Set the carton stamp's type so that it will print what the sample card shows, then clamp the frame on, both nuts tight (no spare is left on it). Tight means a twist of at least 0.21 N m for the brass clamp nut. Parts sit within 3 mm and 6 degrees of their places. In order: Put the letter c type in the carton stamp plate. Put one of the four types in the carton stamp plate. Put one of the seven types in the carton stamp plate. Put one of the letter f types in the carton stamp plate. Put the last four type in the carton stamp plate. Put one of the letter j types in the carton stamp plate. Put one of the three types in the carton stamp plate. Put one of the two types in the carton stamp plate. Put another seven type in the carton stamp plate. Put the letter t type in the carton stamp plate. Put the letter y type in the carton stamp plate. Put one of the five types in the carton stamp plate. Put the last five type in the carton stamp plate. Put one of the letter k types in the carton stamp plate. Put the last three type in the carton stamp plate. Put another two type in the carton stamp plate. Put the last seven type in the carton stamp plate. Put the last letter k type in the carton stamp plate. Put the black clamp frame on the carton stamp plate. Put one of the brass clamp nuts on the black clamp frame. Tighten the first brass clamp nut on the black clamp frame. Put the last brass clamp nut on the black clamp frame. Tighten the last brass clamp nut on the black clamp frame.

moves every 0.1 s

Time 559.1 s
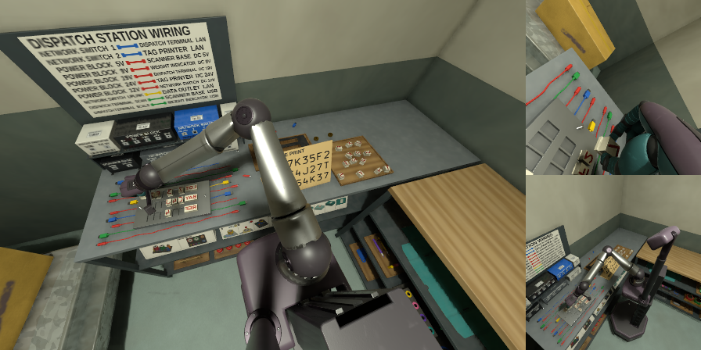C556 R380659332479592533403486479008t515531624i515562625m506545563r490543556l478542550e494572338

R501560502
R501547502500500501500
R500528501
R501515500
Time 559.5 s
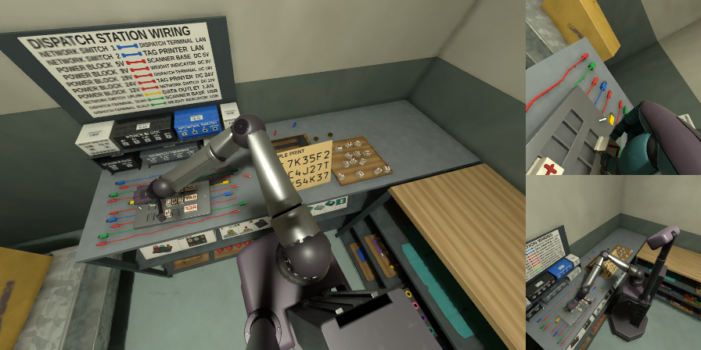C556 R380675333479592532403485479008t515531624i515562625m506545563r490543556l478542550e492586344

hold
hold
hold
hold
hold
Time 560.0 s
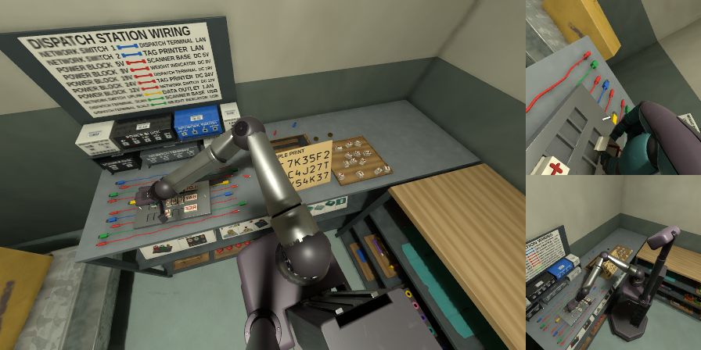C556 R380677333478592532403485479008t515531624i515562625m506545563r490543556l478542550e492588345

hold
R502499499
R503499500
hold
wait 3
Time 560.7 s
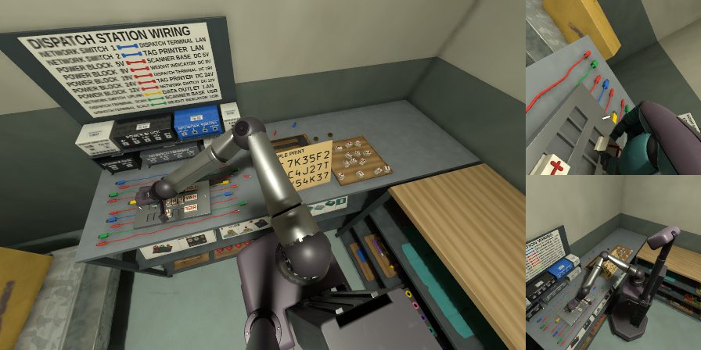C556 R380677333478592532403485479008t515531624i515562625m506545563r490543556l478542550e492588345

R502504498502500501500
R502508498505501503500
R502511498
R501510499
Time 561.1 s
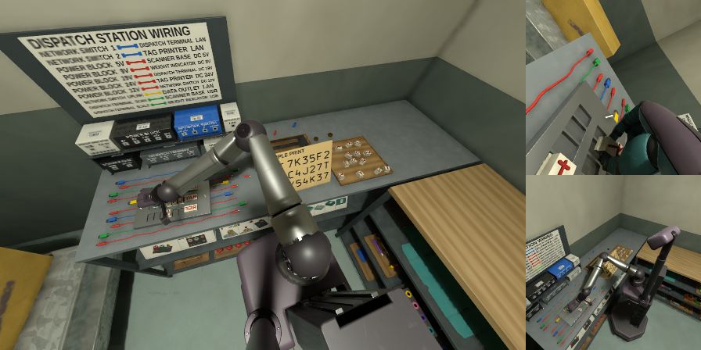C556 R381679333477591536404484479008t515531624i515562625m506545563r490543556l478542550e493592346

R500508499
R501507499
R504505497
R506502496
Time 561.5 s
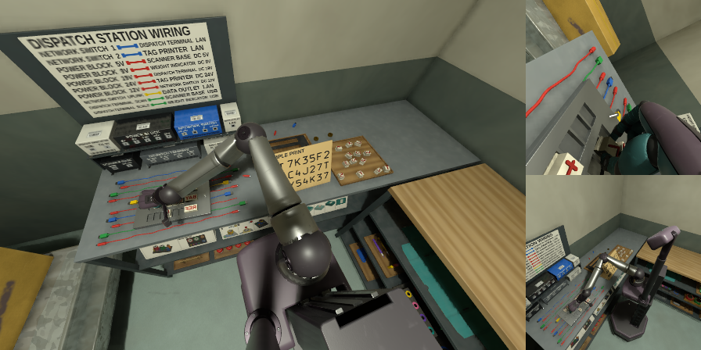C556 R381681333476590537404483479008t515531624i515562625m506545563r490543556l478542550e493595347

R505502497498500496500
R503504498496500492500e486478487
R500505499494500488500t504514496e474466476
R497506501493500486500e470467472
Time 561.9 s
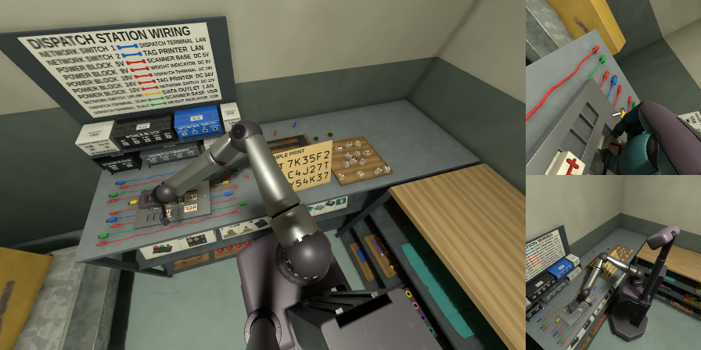C556 R381682333484593533403490480006t514534623i515566626m506545563r490543556l478542550e490591344

R496504500493500487500e473474474
R497503499e481487483
Rt504512496i503480494e491493491
hold
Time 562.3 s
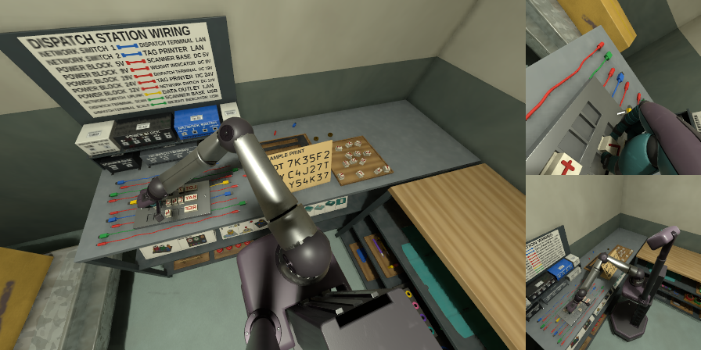C556 R380683333492596528402498480007t515532624i515563625m506545563r490543556l478542550e484584339

Ri503483494
hold
hold
Rt501509498i501491498
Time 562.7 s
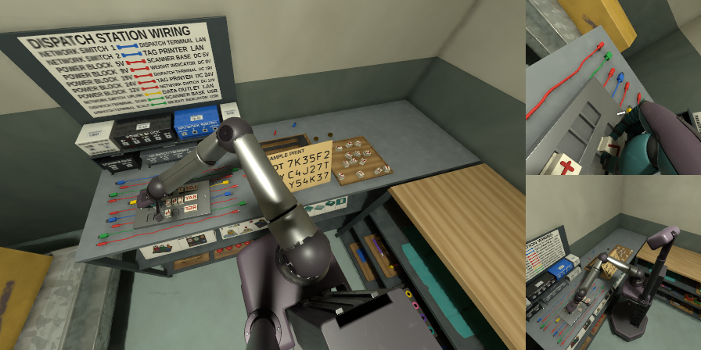C556 R380683333492596528402498480008t515531624i515563625m506545563r490543556l478542550e483584338

R502498498t500501500i500499500
Rt500498500i500502500
R502497498t501496500i500504500
R501492499t501491500i500508500m500500502r500499502l500499501
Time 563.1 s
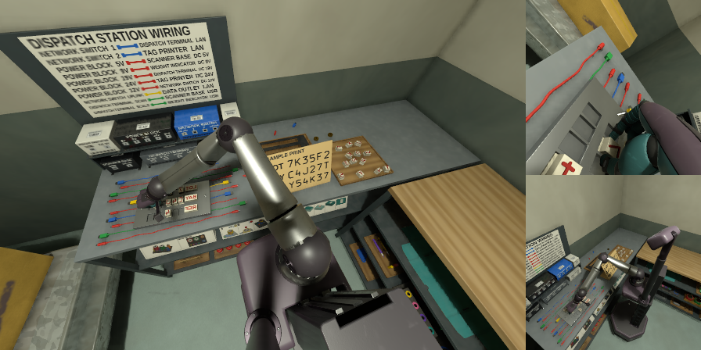C556 R380683333493596528402498480013t515528624i515567625m506545563r490543556l478542550e483584338

R502485500t500490500i500510500m500498504r500498504l500499503
R506477500i500506500m500500506r501497505l501498506
R514473500m500500506r500499506l501499504
R531474499499500500500t500499500m500500506l501498503
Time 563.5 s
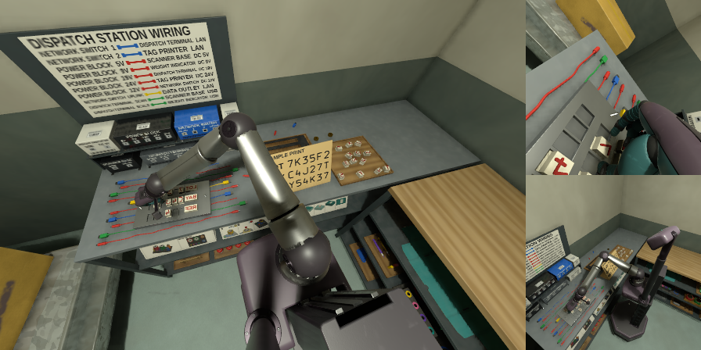C556 R382677333492596528402498480025t515519624i515574625m506545570r490541562l478540556e486580338

R551480499m500499505r500501503l501499503
R572488500498501499500r500500502
R588494501497502499500r500500502l500500502e562468507
R599498501497503499500e576477512
